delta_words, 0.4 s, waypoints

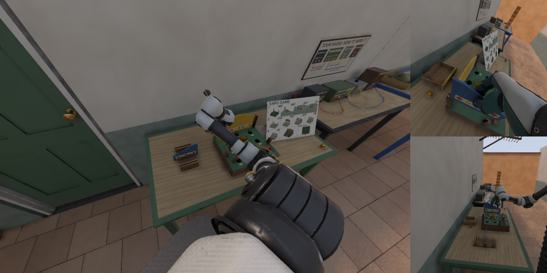R 98 507 596, -11 95 28, 93 0 37, 0, tips 15 40 125, 24 55 125, 7 55 126, -10 42 57, -21 38 54. Base. Head -46 46. Camera 784, 0 72 69, 100 0 0

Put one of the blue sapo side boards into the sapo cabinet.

R right 2 down 10 away 1 tipaway 0t503527488i497488496m498488494r500499500l500500500 B500501500
